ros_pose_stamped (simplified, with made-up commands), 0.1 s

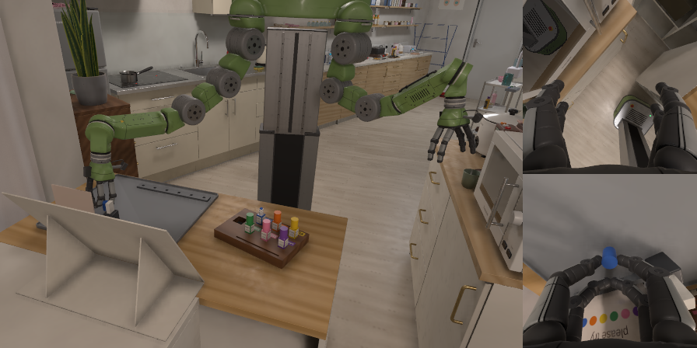R 489 -639 47, 14 -10 -99, 61 79 0, 17, tips 18 -17 146, 18 17 147, -18 7 143, -18 -6 144. L 391 508 254, 15 15 -98, 46 -89 -6, 126, tips 18 74 147, 18 -74 147, -18 -74 147, -18 74 147. Base. Camera 1491 -75 672, -90 -3 -43, -5 100 4
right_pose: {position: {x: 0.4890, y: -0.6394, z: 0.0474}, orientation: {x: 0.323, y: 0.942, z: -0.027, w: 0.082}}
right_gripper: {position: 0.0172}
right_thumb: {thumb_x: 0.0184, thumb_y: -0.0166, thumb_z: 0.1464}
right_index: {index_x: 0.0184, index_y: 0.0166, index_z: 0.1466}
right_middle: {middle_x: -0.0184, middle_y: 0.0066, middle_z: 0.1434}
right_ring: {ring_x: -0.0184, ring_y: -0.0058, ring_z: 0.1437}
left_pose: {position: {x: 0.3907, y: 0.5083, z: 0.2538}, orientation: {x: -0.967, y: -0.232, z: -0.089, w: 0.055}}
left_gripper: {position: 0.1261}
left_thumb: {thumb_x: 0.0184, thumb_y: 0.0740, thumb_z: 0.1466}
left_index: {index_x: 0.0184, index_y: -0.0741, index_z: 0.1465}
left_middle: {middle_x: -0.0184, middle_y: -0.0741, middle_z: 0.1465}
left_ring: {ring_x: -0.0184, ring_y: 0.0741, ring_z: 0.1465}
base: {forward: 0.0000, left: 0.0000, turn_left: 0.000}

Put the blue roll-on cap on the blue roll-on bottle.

right_pose: {position: {x: 0.4885, y: -0.6389, z: 0.0643}, orientation: {x: 0.323, y: 0.943, z: -0.026, w: 0.082}}
right_gripper: {position: 0.0026}
right_thumb: {thumb_x: 0.0183, thumb_y: -0.0069, thumb_z: 0.1427}
right_index: {index_x: 0.0184, index_y: 0.0028, index_z: 0.1407}
right_middle: {middle_x: -0.0184, middle_y: 0.0008, middle_z: 0.1406}
right_ring: {ring_x: -0.0184, ring_y: -0.0006, ring_z: 0.1416}
left_pose: {position: {x: 0.3907, y: 0.5085, z: 0.2537}, orientation: {x: -0.967, y: -0.232, z: -0.089, w: 0.054}}
